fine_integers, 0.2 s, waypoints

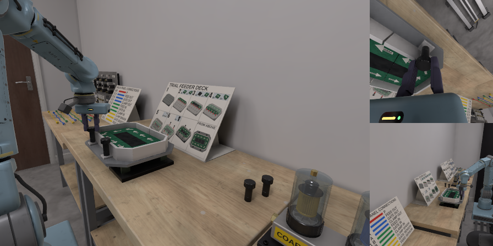R 294 334 120, 0 1 -100, -78 62 1, 26. Base. Camera 124 -381 315, 64 73 -26, 75 -66 2
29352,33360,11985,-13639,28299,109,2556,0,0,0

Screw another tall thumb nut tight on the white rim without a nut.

29793,33655,11984,-6332,30869,18,0,1,-1,1
